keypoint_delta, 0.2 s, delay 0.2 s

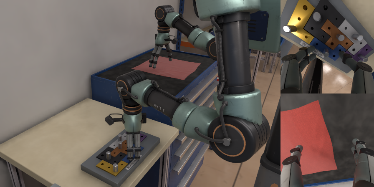R 116 383 1182, 0 100 0, -67 0 -74, 126, tips 0 -75 146, 12 74 147, -12 74 147. L -14 509 648, 2 100 5, -7 -5 100, 61, tips 0 39 145, 12 -40 146, -12 -38 147. Base. Camera 1416, 1 43 90, 100 -2 0

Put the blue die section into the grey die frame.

R500500499500499501500500501i500500500m500500500 L495465498498501493497500502t500500500i500501500m500500500 B500500500
